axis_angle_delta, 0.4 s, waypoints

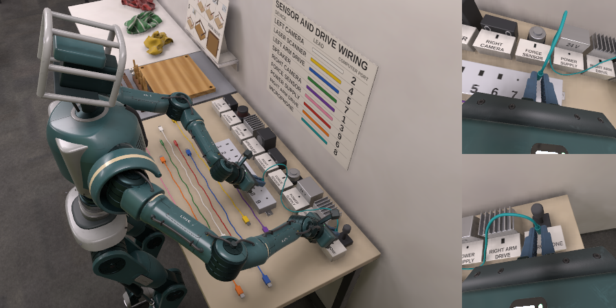R 623 -431 89, 74 1 -67, 1 -100 0, 9. L 521 -128 90, 76 -1 -65, -1 -100 0, 10. Base. Camera -12 -936 1167, 33 64 -70, 89 -46 0

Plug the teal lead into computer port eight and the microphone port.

right position: 0.3 -0.2 -0.4; rotation: 0.18 -0.88 -0.44 1.0; gripper: 0.0
left position: -0.1 0.1 -0.4; rotation: 0.31 0.93 -0.17 0.2; gripper: 0.0
